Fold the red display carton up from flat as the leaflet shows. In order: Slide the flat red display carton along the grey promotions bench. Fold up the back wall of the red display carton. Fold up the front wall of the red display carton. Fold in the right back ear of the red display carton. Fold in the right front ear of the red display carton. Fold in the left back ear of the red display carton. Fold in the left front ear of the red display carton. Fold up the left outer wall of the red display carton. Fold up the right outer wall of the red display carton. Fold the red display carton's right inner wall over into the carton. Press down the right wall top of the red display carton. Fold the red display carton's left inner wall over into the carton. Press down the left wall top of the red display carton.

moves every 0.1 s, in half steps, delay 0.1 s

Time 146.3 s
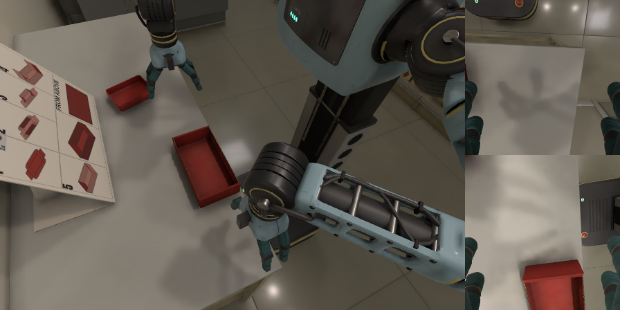C556 R469621390499600500595501530112t518434631i519566631m481566631r481434631e471555465 L521625291502600502545501411112t519566631i519434631m481434631r481566631e593567263

done
